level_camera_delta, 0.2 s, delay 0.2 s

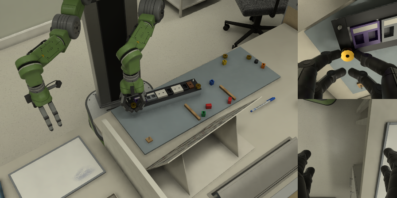R -422 1038 868, 0 100 0, 60 0 -80, 126, tips 18 -74 147, 18 74 147, -18 74 147, -18 -74 147. L -80 1061 920, 2 99 -13, 100 -1 10, 19, tips 19 18 146, 18 -17 146, -18 -9 144, -18 9 144. Base. Camera 1129, -1 74 67, 100 2 0

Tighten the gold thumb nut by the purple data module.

R500500500500500500500i500500500m500500500r500500500 L485500506501612501484t500486496i500519493m500513494r500487494 B500500500
